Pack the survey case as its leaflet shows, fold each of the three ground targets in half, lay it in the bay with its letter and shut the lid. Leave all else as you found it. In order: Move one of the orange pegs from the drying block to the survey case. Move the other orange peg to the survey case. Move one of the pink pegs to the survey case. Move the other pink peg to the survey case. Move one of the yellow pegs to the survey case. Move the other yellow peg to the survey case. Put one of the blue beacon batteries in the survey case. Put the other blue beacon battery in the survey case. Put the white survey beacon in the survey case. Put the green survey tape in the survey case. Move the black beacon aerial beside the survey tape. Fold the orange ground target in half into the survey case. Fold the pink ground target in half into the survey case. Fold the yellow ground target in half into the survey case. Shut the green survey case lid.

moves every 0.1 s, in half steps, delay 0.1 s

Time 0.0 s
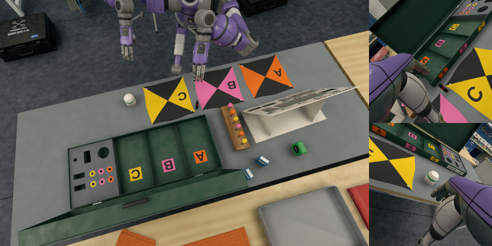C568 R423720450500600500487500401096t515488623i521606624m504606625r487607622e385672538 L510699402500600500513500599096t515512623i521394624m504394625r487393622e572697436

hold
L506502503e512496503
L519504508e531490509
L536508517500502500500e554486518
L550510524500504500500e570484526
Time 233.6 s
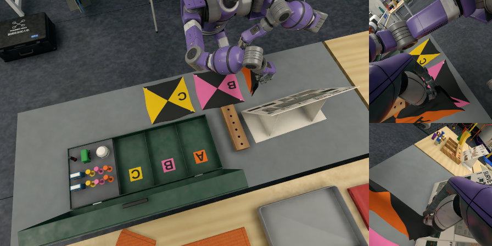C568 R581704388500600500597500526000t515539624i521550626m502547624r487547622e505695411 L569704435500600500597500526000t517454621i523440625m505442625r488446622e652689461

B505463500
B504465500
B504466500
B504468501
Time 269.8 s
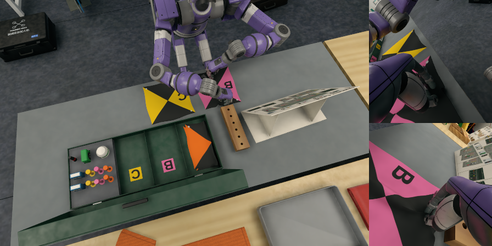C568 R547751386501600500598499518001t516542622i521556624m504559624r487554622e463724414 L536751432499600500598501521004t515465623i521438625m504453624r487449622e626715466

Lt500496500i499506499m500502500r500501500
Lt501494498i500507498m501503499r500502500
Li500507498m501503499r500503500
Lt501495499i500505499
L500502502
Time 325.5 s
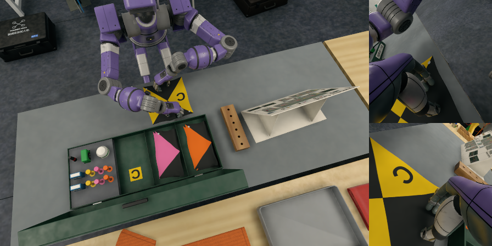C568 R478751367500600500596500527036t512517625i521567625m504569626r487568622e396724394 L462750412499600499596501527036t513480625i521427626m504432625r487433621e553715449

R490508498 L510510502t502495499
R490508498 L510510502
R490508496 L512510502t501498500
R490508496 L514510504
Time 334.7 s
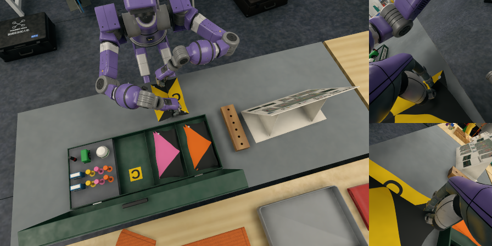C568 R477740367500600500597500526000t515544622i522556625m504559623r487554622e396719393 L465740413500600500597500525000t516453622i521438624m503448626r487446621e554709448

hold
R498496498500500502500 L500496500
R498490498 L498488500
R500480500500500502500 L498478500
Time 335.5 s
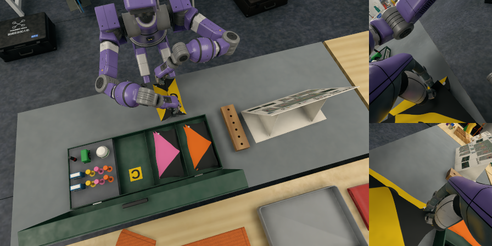C568 R477733368498600500597502526000t515544622i522556625m504559623r487554622e398714391 L465733413500600500597500526000t516453622i521438624m503448626r487446621e553705446

R500458502499500504500 L500456500
R502458502499500504500 L500456500
R500456500497500504500 L500456498
R500456500497500504500 L500458498
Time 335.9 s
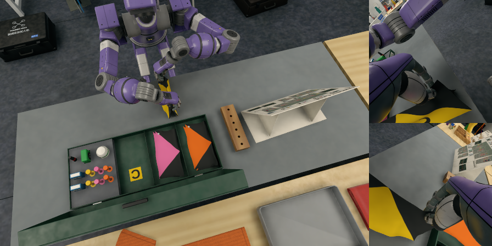C568 R476724368495600499597505526000t515544622i522556625m504559623r487554622e400708390 L465724413500600500597500526000t516453622i521438624m503448626r487446621e552700445

R500456500 L498456500e495470493
R502456500499500504500e511464498 L500458502
R500456500e512460498 L502456500
R500454498499500504500 L502456500
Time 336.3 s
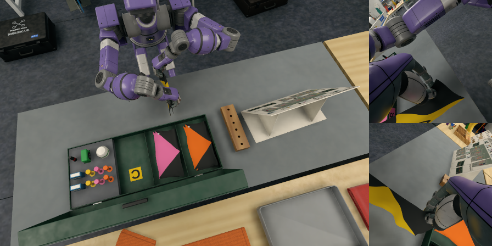C568 R476715368493600498596507526000t515545622i522556625m504560623r487554622e402701390 L465715413500600500597500526000t517453622i521438624m503448626r487446621e551695443

R500458500 L500456500
R500464500499500504500 L500462500
R502468498 L500468502
R502476498 L500478502
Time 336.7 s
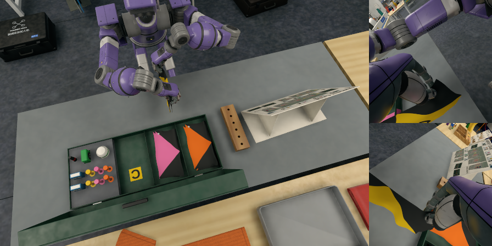C568 R476708368491600498596509526000t515545622i522556625m504560623r487554622e405696390 L465707413500600500597500526000t517453622i521438624m503448626r487446621e550691443

R502486500 L500486502
R500492500 L500492500
hold
hold
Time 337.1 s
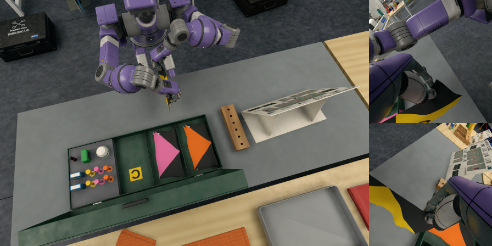C568 R477704368490600498596510526000t515545622i522556625m504560623r487554622e406693391 L465703413500600500597500526000t517453622i521438624m503448626r487446621e549689442

hold
hold
hold
hold
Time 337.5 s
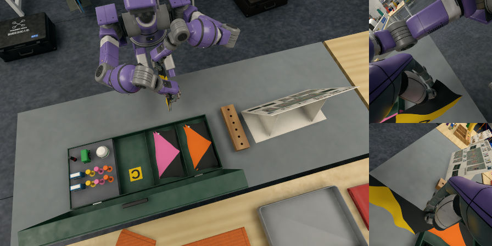C568 R477704368490600498596510526000t515545622i522556625m504560623r487554622e406693390 L465703413500600500597500526000t517453622i521438624m503448626r487446621e549689442

hold
hold
hold
hold
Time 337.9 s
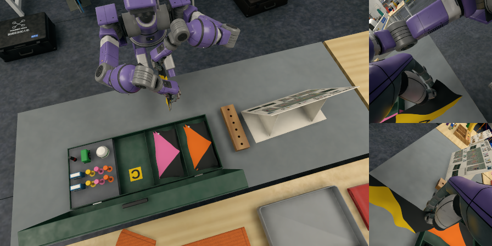C568 R477704368490600498596510526000t515545622i522556625m504560623r487554622e406693391 L465703413500600500597500526000t517453622i521438624m503448626r487446621e549689442

B503497500
B507493500
B512489500
B516484499
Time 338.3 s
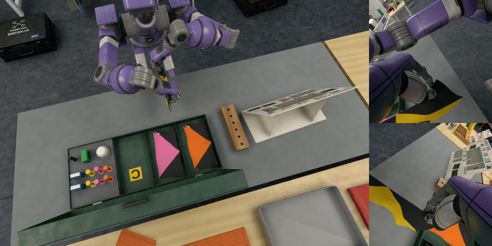C568 R475704366490600498596510526000t515545622i522556625m504560623r487554622e405693389 L464703411500600500597500526000t517453622i521438624m503448626r487446621e548689441

B520479499
B524475499
B528472500
B532469500
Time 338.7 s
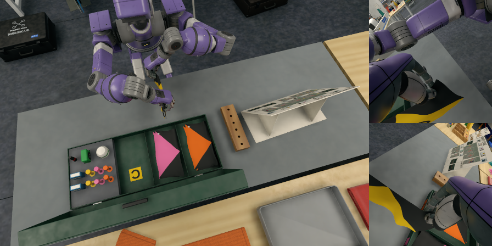C568 R469704354490600498596510525000t515545622i522556625m504560623r487554622e399693379 L457703400500600500597500526000t517453622i521438624m503448626r487446621e542689430

B534467499
B536464499
B538462499
B538461499
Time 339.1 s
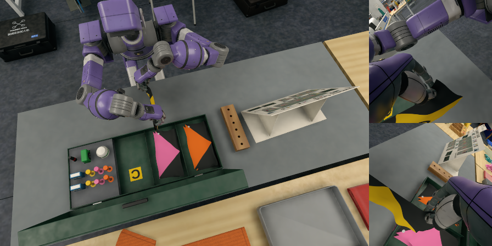C568 R457704334490600498596510525000t515545622i522556625m504560623r487554622e387693357 L445703379500600500597500525000t517453622i521438624m503448626r487446621e530689408

B539461499
B539461499
B538462499
B536464499
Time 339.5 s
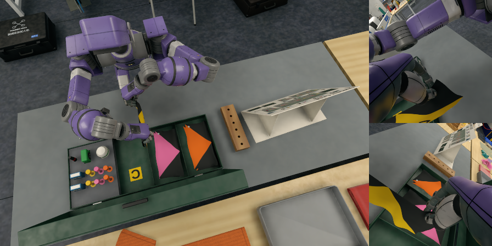C568 R445704313490600498596510525000t515545622i522556625m504560623r487554622e375693337 L433703359500600500597500525000t517453622i521438624m503448626r487446621e518689388

B533467499
B531469499
B528472499
B525474500
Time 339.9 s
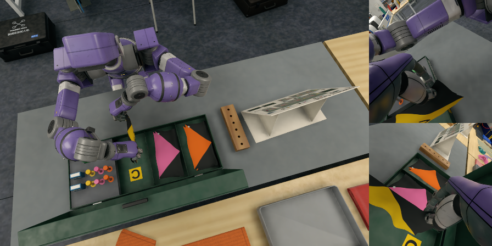C568 R436704299490600498596510525000t515545622i522556625m504560623r487554622e367693325 L425703344500600500597500525000t517453622i521438624m503448626r487446621e511689375

B521479500
B517483500
B512488499
B507493500
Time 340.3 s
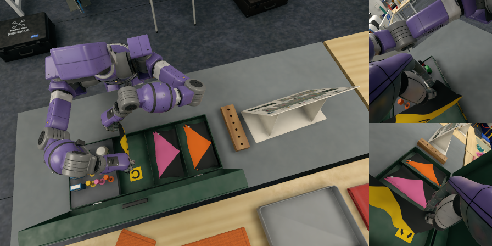C568 R430704288490600498596510525000t515545622i522556625m504560623r487554622e360693312 L418703333500600500597500525000t517453622i521438624m503448626r487446621e503689362

hold
hold
hold
L498500500
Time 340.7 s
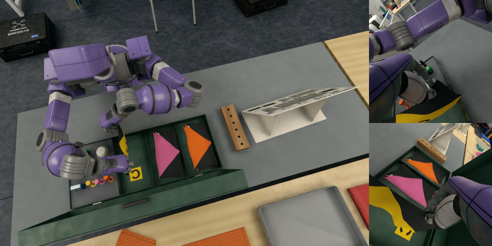C568 R430704288490600498596510525000t515545622i522556625m504560623r487554622e359693311 L418703333500600500597500525000t517453622i521438624m503448626r487446621e503689361

hold
hold
hold
R500500500
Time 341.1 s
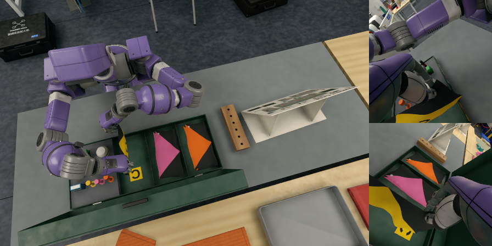C568 R429704288490600498596510525000t515545622i522556625m504560623r487554622e359693311 L418703333500600500597500525000t517453622i521438624m503448626r487446621e503689361

hold
Re492488501
Re482476501
Re480470501
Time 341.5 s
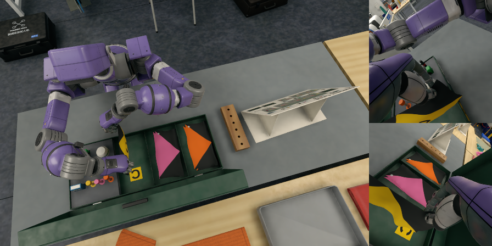C568 R429704288490600498596510525000t515545622i522556625m504560623r487554622e359692311 L418703333500600500597500525000t517453622i521438624m503448626r487446621e503689361

Re479470503
hold
hold
hold
